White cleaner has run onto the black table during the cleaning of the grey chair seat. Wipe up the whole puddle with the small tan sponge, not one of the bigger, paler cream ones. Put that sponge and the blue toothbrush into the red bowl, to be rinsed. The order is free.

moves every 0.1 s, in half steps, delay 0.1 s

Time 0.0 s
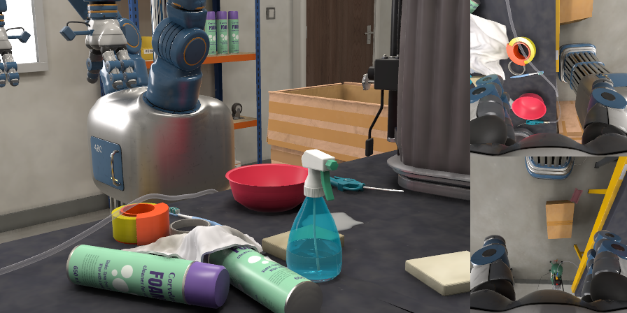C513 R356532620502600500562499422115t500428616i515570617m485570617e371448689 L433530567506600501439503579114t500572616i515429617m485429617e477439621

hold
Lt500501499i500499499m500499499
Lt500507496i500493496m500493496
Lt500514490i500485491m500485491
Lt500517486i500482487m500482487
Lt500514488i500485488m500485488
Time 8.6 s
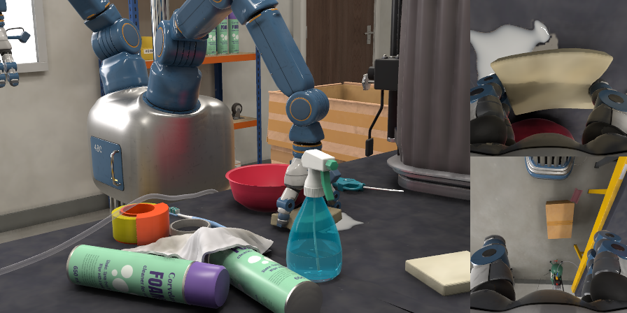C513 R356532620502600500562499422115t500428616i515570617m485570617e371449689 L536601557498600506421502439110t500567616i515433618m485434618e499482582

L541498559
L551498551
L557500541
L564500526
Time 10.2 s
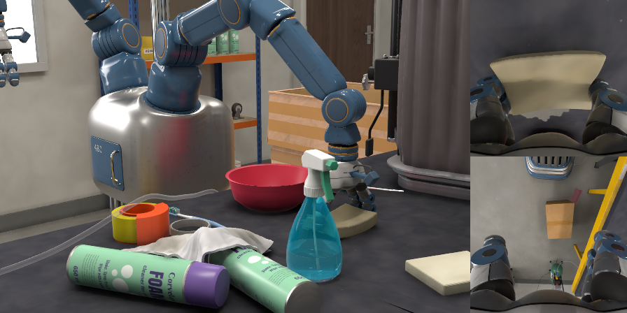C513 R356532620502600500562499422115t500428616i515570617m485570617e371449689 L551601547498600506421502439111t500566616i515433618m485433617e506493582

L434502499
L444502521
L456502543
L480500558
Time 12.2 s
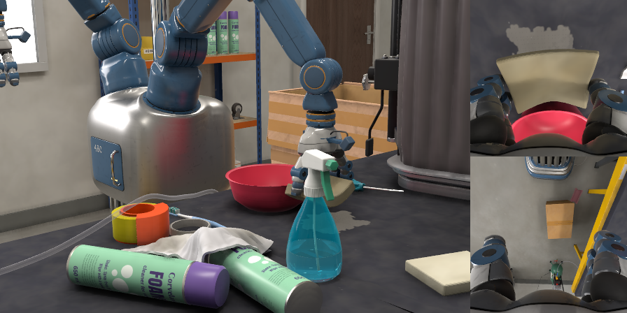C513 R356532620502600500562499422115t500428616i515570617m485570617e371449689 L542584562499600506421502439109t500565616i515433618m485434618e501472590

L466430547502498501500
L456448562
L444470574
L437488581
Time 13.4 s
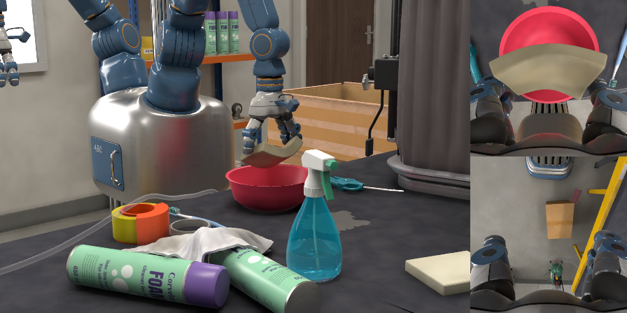C513 R356532620502600500562499422115t500428616i515570617m485570617e371449689 L519571592498600506422502437108t500565617i515433618m485436618e490446613

hold
L502520501
L501540498
L501552498
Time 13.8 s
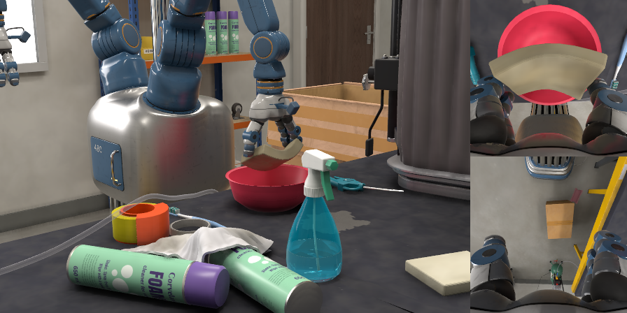C513 R356532620502600500562499422115t500428616i515570617m485570617e371449689 L519574592498600506422502437108t500565617i515433618m485436618e490447611

L501552498
L502544501
L502536501
L500530500
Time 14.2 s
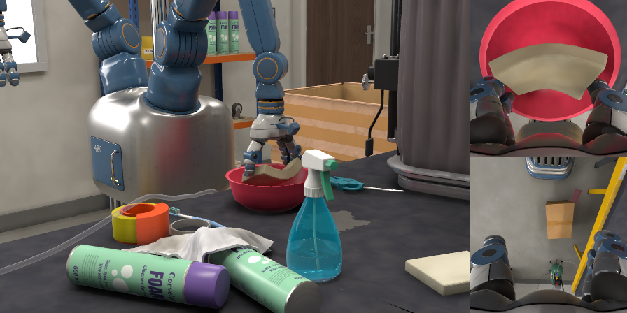C513 R356532620502600500562499422115t500428616i515570617m485570617e371449689 L519585592498600506422502437108t500565617i515433618m485436618e496455603

L498524499
L500514500
hold
hold
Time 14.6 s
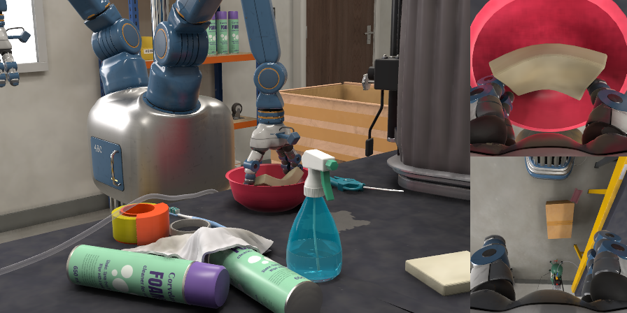C513 R356532620502600500562499422115t500428616i515570617m485570617e371449689 L519589592498600506422502437108t500565617i515433618m485436618e499459601

hold
Lt500499500i500501500m500499500
Lt500506498i500495498m500493498
Lt500513495i500490496m500487495
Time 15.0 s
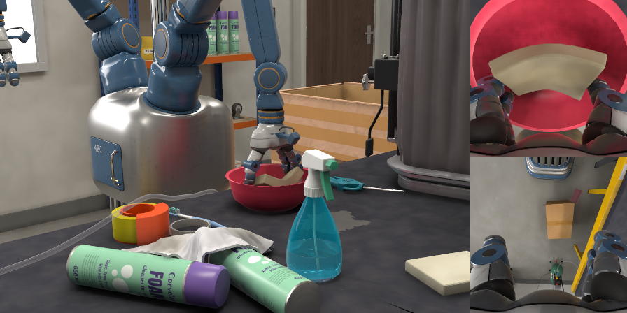C513 R356532620502600500562499422115t500428616i515570617m485570617e371449689 L519589592498600506422502437108t500565616i515433617m485435618e500459601

Lt500513495i500489495m500486494
Lt500512494i500491495
Lt500508495i500493496
Lt500504497
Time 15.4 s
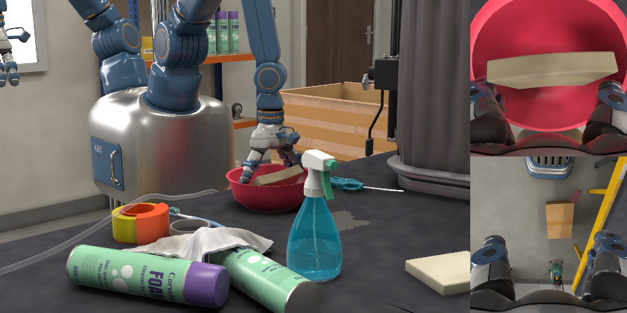C513 R356532620502600500562499422115t500428616i515570617m485570617e371449689 L519589592498600506422502438114t500580611i515422613m485422613e500459601

Lt500500499i500498499
L499486502
L499464502i500499499
L496446500t500500501i500501500
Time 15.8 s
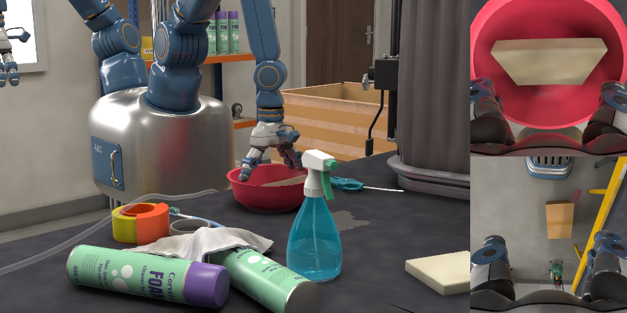C513 R356532620502600500562499422115t500428616i515570617m485570617e371449689 L519587592498600506422502437114t500581609i515419612m485421612e499458602

L487438494
L470444484500498500500
L449462468500496500500
L439476462
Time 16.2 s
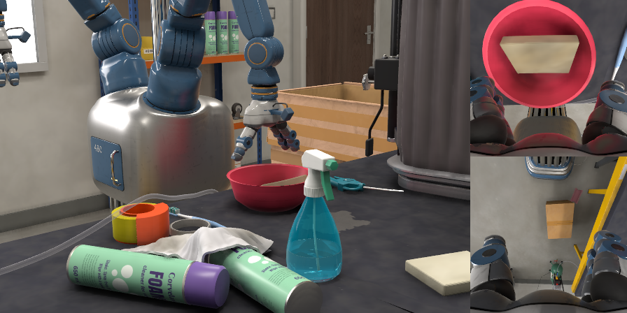C513 R356532620502600500562499422115t500428616i515570617m485570617e371449689 L514575589498600505423502437114t500581610i515421612m485421612e490449608

L444484465502496501500
L461490476
L483494489500498500500
L497498498
